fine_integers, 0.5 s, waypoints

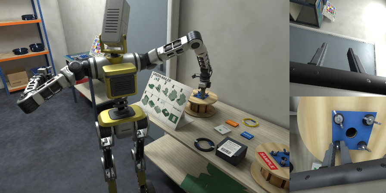R -19 -605 940, 0 0 -100, 64 -77 0, 14. L 419 393 1129, 91 -41 0, 0 0 100, 50. Base. Camera -1119 223 1620, 84 -29 -46, -34 -94 -2
-1924,-60479,93988,-29520,-10709,-12,1374,41861,39347,112870,13805,8969,8958,4986,0,0,0

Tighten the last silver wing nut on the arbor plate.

-1859,-60459,94189,-30970,-5110,-17,0,41847,39361,112836,13803,8968,8957,4986,-1,-2,-3
